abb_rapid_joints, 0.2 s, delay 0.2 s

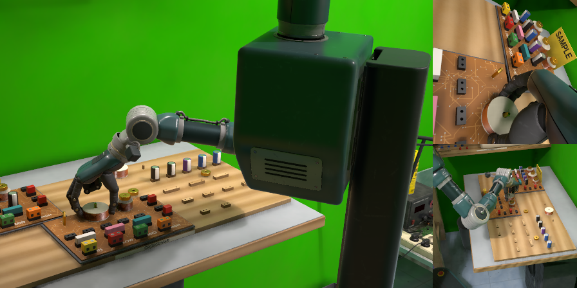R joints 15 42 -24 104 44 -62 1, 522 -197 40, 0 -1 -100, 89 45 -1, 53, tips 14 12 125, 24 79 126, 6 79 126, -10 43 56, -22 42 51. Torso joints 785. Base. Camera -150 931 705, 31 -88 -36, -94 -35 4
MoveAbsJ [15.0,41.9,-23.7,104.5,43.5,-62.4,1.0], vmax, fine, tool0;
g_MoveTo 52.5;
Set_thumb [14.3,11.6,124.6];
Set_index [24.1,78.8,125.5];
Set_middle [6.4,79.5,125.8];
Set_ring [-10.1,43.1,55.7];
Set_little [-21.9,41.7,50.8];
Set_torso [785.2];
Set_base [0.0,0.0,0.0];

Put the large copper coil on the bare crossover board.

MoveAbsJ [16.2,46.5,-20.8,108.5,49.8,-66.0,0.2], vmax, fine, tool0;
g_MoveTo 62.1;
Set_thumb [14.3,5.8,124.5];
Set_index [24.0,85.6,125.4];
Set_middle [6.5,86.4,125.7];
Set_ring [-10.1,42.1,56.7];
Set_little [-21.9,40.7,51.8];
Set_base [-0.1,0.0,0.0];
